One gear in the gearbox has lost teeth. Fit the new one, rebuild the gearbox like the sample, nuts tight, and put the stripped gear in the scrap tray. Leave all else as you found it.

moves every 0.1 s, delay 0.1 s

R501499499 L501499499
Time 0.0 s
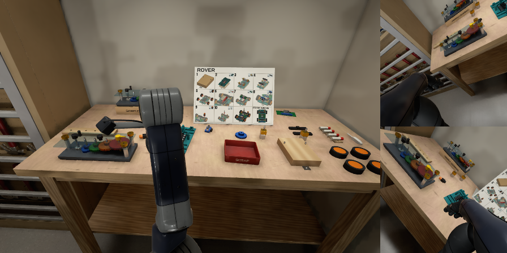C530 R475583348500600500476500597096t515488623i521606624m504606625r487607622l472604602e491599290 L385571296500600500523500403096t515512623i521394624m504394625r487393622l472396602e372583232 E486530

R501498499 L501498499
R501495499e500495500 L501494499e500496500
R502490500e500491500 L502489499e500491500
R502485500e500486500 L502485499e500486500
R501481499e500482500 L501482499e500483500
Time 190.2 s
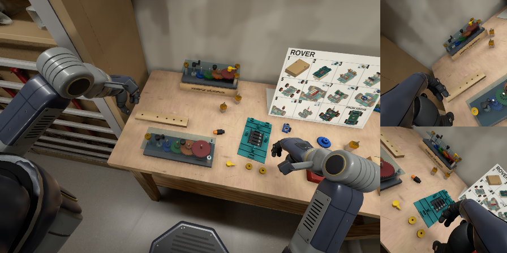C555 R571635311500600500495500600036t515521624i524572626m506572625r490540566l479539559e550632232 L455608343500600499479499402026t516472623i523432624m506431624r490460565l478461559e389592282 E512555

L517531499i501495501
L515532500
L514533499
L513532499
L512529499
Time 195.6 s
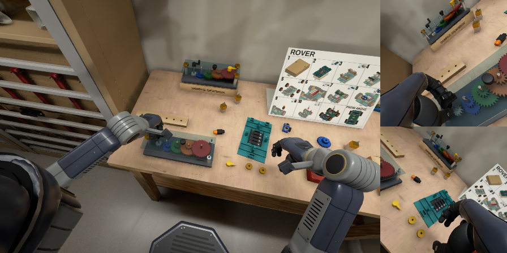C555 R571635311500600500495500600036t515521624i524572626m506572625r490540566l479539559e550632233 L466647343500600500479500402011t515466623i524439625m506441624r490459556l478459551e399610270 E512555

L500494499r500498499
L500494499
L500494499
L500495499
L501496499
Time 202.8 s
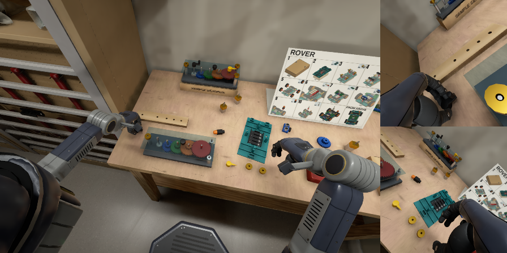C555 R571635311500600500495500600036t515521624i524572626m506572625r490540566l479539559e550632232 L437668363500600500479500402012t515467624i524439625m506441624r490457556l478459551e396609267 E512555

Lt500503500i500497500m500497500
Lt500503500i500496500m500496500
Lt500508500i500491500m500490500r500501502l500501501
Lm500491501r500504503l501503503
Lt501507500r500501505l501502505
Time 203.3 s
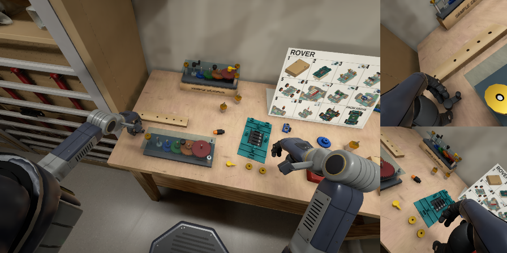C555 R571635311500600500495500600036t515521624i524572626m506572625r490540566l479539559e550632232 L437668363500600500479500402029t514475624i524431625m506432624r490458557l478460552e396609267 E512555

Lt501503500i500498501m500497501r500501504
Lt500501500r500499505l500500502
Lr500501505l500499503
hold
Lr500500502l500500503
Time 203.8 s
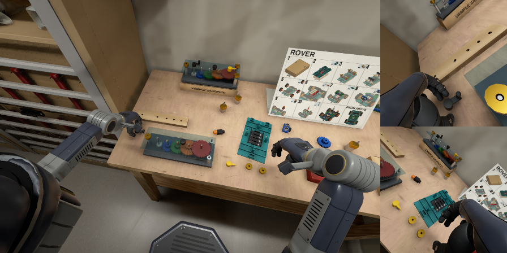C555 R571635311500600500495500600036t515521624i524572626m506572625r490540566l479539559e550632232 L437668363500600500479500402034t515478624i524429626m506429625r490460565l479460558e396609267 E512555

Lr500500501
hold
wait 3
L500493499t500499500i500501500m501501500e495495503
L500485499
L500476499
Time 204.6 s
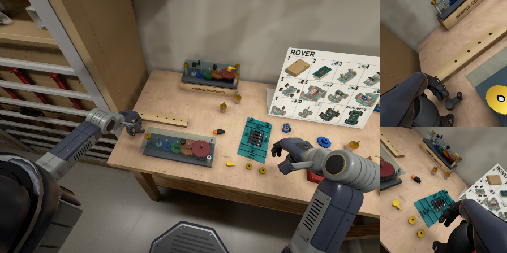C555 R571635311500600500495500600036t515521624i524572626m506572625r490540566l479539559e550632232 L437664363500600500479500402033t515477624i524429626m507430625r490460566l478461559e395607268 E512555

L500471499500501500500
L502474497500508500500
L504479495500514500500
L505481494500517500500
L506481494500518499500
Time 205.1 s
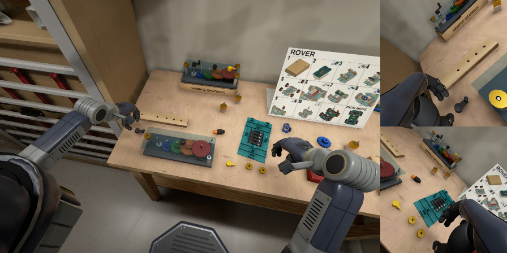C555 R571635311500600500495500600036t515521624i524572626m506572625r490540566l479539559e550632232 L438651361499600500461500408032t515477624i524430626m507430625r490460566l478461559e389599270 E512555

L505482493500517499500
L505483493500517500500e491482505
L506488493500517500500
L507493493500517500500
L507497493500517500500
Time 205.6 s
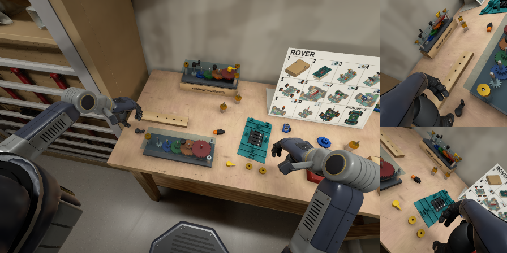C555 R571635311500600500495500600036t515521624i524572626m506572625r490540566l479539559e550632232 L441644358500600500433500426032t515477624i524430626m507430625r490460566l478461559e385591272 E512555

L508498493500518500500
L509499492499518500500
L509500491499517500500
L509500492500517500500e501497509
L508500493500517500500
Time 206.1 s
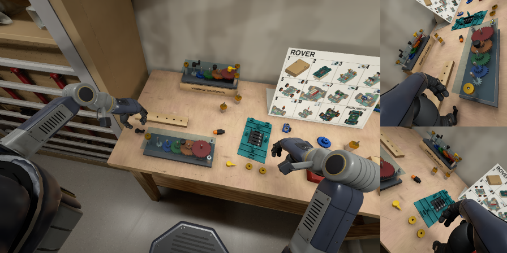C555 R571635311500600500495500600036t515521624i524572626m506572625r490540566l479539559e550632232 L446644354500600500412500452032t515477624i524430626m507430625r490460566l478461559e386590276 E512555

L508500492500517500500
L508499492500517500500
L508499492500517500500
L508500492500517500500
L508500491500517500500e504496513
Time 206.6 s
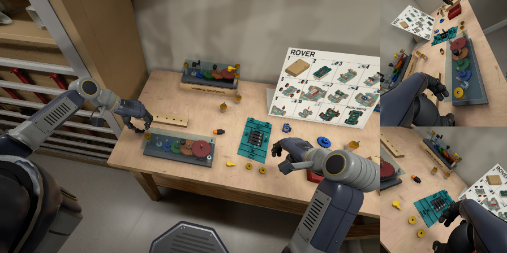C555 R571635311500600500495500600036t515521624i524572626m506572625r490540566l479539559e550632232 L450644351500600500401500484032t515477624i524430626m507430625r490460566l478461559e388590281 E512555

L508500491500517500500
L508500492500517500500
L507500492500517500500
L507499492500517500500
L507499493499517500500
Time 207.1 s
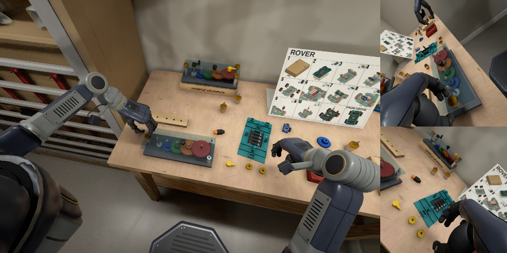C555 R571635311500600500495500600036t515521624i524572626m506572625r490540566l479539559e550632232 L454645346500600500402500517032t515477624i524430626m507430625r490460566l478461559e390589288 E512555

L506501494499517500500e507495517
L504504496500517501500
R501499499 L502505497500516501500
L501505499500514500500
L500505499500511500500
